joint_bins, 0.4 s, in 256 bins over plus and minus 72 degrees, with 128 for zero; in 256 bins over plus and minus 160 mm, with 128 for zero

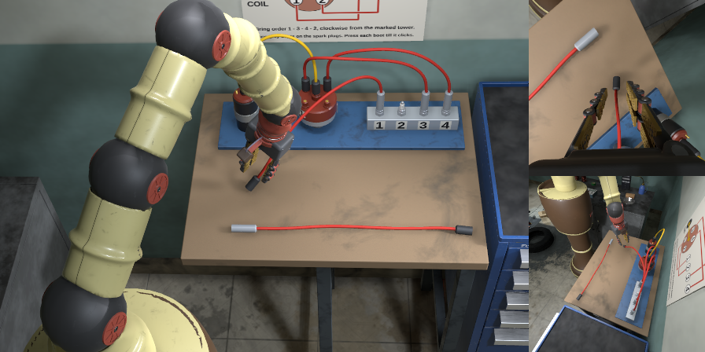R joints 38 47 2 106 38 29 -26, 545 -296 1017, 20 22 -95, 69 66 30, 40. Torso joints 442. Camera -588 -288 2455, 61 -1 -79, -11 -99 -7

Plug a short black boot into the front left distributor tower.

128 126 131 130 140 122 117 77 128
